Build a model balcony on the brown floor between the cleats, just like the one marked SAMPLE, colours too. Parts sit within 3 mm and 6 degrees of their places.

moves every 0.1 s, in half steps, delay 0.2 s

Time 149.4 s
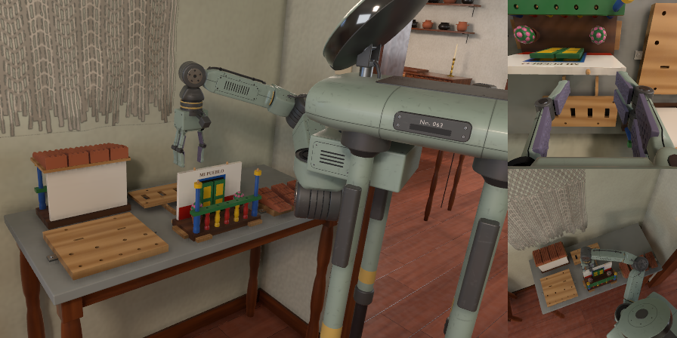C519 R463603561500600499423500436065e548568580

R452558582
R440562568
R429564556e439530500
R420566536e428528495
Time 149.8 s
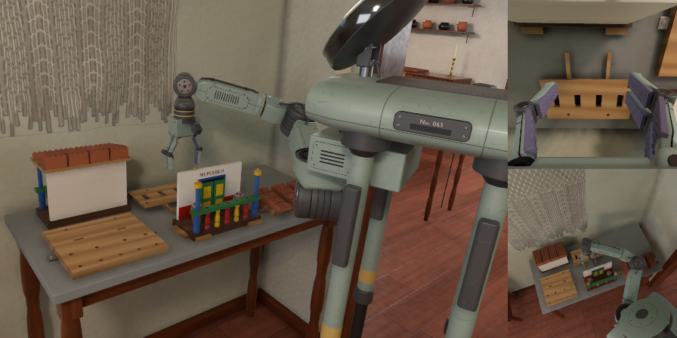C519 R455614580500600499423500436090e542574582

R413564520e419530490
R413566503e422532487
R423562491
R441556488
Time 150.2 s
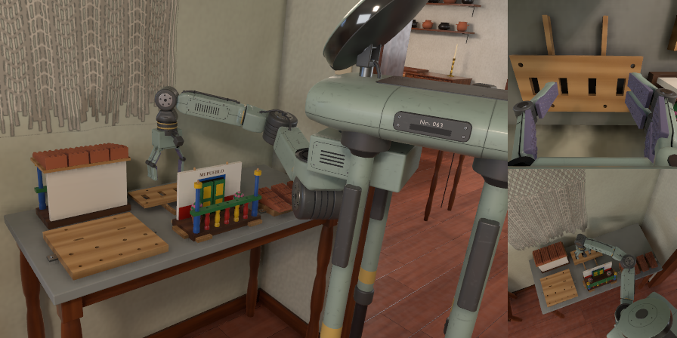C519 R442625588501600499423500436091e528581581

R464544489
R483530495
R495512496
hold
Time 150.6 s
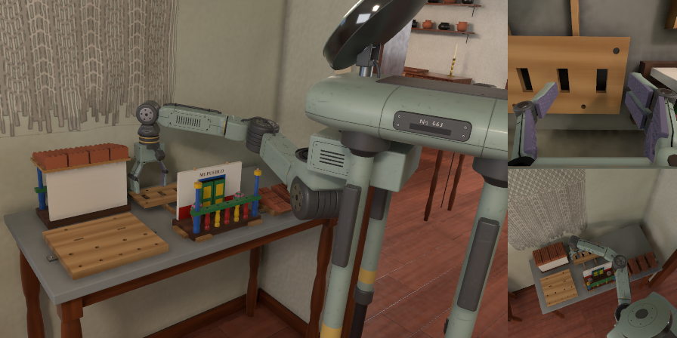C519 R427638587501600500423500436091e516587579

hold
hold
R498510499
R498522499
